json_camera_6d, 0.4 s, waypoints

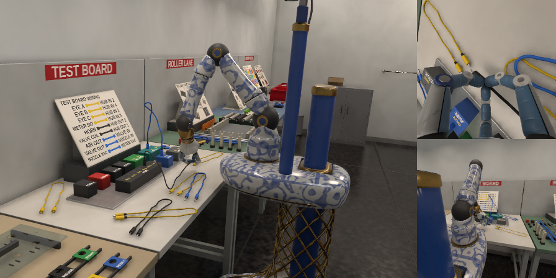R -74 109 1762, 12 70 70, -29 70 -65, 6, tips 0 -13 130, 7 1 133, -11 5 132. Base. Camera 597, 5 -97 -25
{"arm": {"position": [-0.074, 0.109, 1.762], "rotation": [0.949, 0.123, -0.291, -0.291, 0.699, -0.654], "gripper": 0.006, "thumb": [0.000, -0.013, 0.130], "index": [0.007, 0.001, 0.133], "middle": [-0.011, 0.005, 0.132]}, "base": [0.000, 0.000, 0.000]}

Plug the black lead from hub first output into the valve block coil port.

{"arm": {"position": [-0.075, 0.103, 1.760], "rotation": [0.937, 0.139, -0.321, -0.326, 0.682, -0.655], "gripper": 0.000, "thumb": [0.000, -0.008, 0.128], "index": [-0.007, -0.004, 0.123], "middle": [0.001, 0.000, 0.124]}, "base": [0.000, 0.000, 0.000]}
